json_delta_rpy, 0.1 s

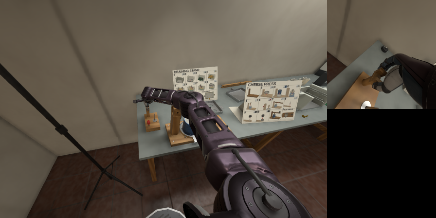R 687 -237 129, 0 0 -100, 95 -30 0, 32, tips 13 16 104, 20 60 105, 5 60 105, -8 35 47, -18 35 43. Base. Head -30 42. Camera 125 -44 637, 64 -37 -67, -50 -87 0

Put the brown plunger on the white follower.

{"arm": {"position": {"x": -0.3, "y": -1.4, "z": 10.4}, "grip": 0.21, "thumb": {"thumb_x": 0.5, "thumb_y": 1.5, "thumb_z": -1.0}, "index": {"index_x": -0.2, "index_y": -1.0, "index_z": -0.5}}}
